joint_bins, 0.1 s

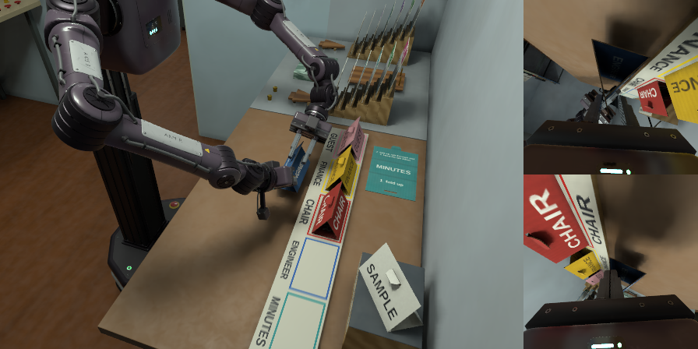R joints 74 52 -115 90 -4 15 26, 549 -119 65, 35 73 -59, -86 1 -50, 1. L joints 63 23 -84 60 -45 37 45, 546 -47 96, -12 -87 -48, 97 0 -23, 31. Torso joints 779. Base. Camera 727 -888 783, -24 71 -66, 94 33 0

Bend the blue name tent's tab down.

128 128 128 128 128 128 128 0 128 128 128 128 128 128 128 70 128 128 124 128
